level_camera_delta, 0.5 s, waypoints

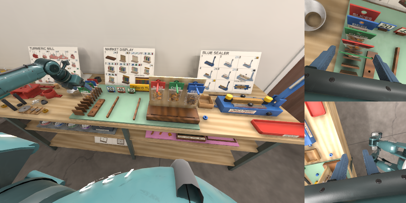R 413 154 160, 0 100 -1, -10 -1 -99, 35. L -429 357 519, 5 87 50, 100 0 -10, 88. Base. Head 14 42. Camera 487, 0 67 74, 100 0 0

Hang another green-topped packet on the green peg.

R500500500 L501508502500501500474 E501500
